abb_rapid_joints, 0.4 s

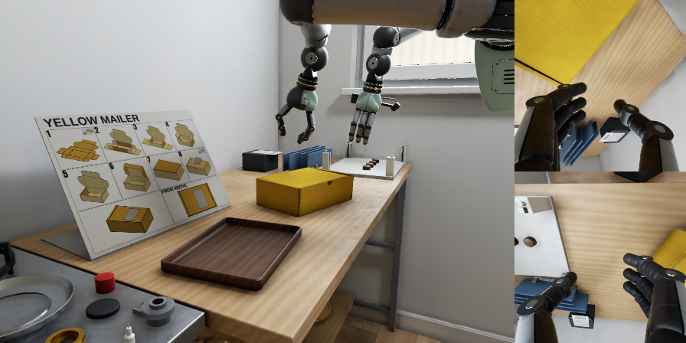R joints 114 23 -114 114 -68 1 68, 512 -88 1013, 22 -1 -98, -35 93 -9, 66, tips 0 -43 145, 23 40 146, 0 41 146, -23 41 147. L joints 98 34 -95 100 -80 -11 11, 613 148 1029, 34 -2 -94, 77 58 27, 39, tips 0 29 145, 23 -28 146, 0 -28 147, -23 -28 147. Torso joints 777. Base. Camera -100 1015 1138, 69 -69 -20, -71 -71 -1
T_ROB_R: MoveAbsJ [113.7,22.6,-114.4,114.1,-68.4,1.3,68.0], vmax, fine, tool0;
T_ROB_R: g_MoveTo 65.8;
T_ROB_R: Set_thumb [0.0,-42.9,144.7];
T_ROB_R: Set_index [23.0,40.4,146.4];
T_ROB_R: Set_middle [0.0,40.6,146.3];
T_ROB_R: Set_ring [-23.0,41.1,146.6];
T_ROB_L: MoveAbsJ [97.9,33.6,-94.8,99.8,-79.5,-11.5,11.2], vmax, fine, tool0;
T_ROB_L: g_MoveTo 38.7;
T_ROB_L: Set_thumb [0.0,28.8,144.8];
T_ROB_L: Set_index [23.0,-27.7,146.5];
T_ROB_L: Set_middle [0.0,-27.6,146.7];
T_ROB_L: Set_ring [-23.0,-27.9,146.6];
Set_torso [776.8];
Set_base [0.0,0.0,0.0];

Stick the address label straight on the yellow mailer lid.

T_ROB_R: MoveAbsJ [113.8,22.6,-114.3,114.0,-68.5,1.5,68.0], vmax, fine, tool0;
T_ROB_R: g_MoveTo 66.2;
T_ROB_R: Set_thumb [0.0,-43.1,144.5];
T_ROB_R: Set_index [23.0,41.1,146.4];
T_ROB_R: Set_middle [0.0,41.3,146.3];
T_ROB_R: Set_ring [-23.0,40.9,146.6];
T_ROB_L: MoveAbsJ [95.6,34.1,-94.4,94.7,-69.6,-9.3,22.1], vmax, fine, tool0;
T_ROB_L: g_MoveTo 29.2;
T_ROB_L: Set_thumb [0.0,23.8,144.8];
T_ROB_L: Set_index [23.0,-22.7,146.5];
T_ROB_L: Set_middle [0.0,-22.5,146.7];
T_ROB_L: Set_ring [-23.0,-22.9,146.6];
Set_torso [775.0];
Set_base [0.1,0.0,0.0];
